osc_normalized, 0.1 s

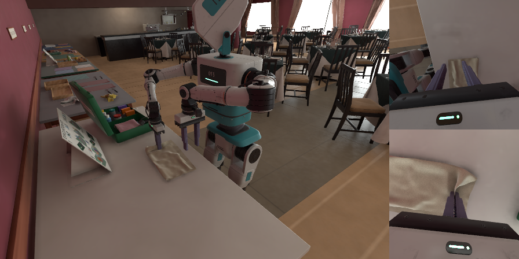R 404 -183 814, 0 0 -100, -7 -100 0, 3. L 377 134 977, 0 0 -100, 100 -1 0, 50. Base. Camera 820 818 1500, -49 -73 -48, -82 58 -3

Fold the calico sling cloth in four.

[-0.004, -0.003, 0.007, 0.000, 0.000, 0.000, 0.91, 0.000, 0.000, 0.000, 0.000, 0.000, 0.000, 0.22, 0.000, 0.000, 0.000]
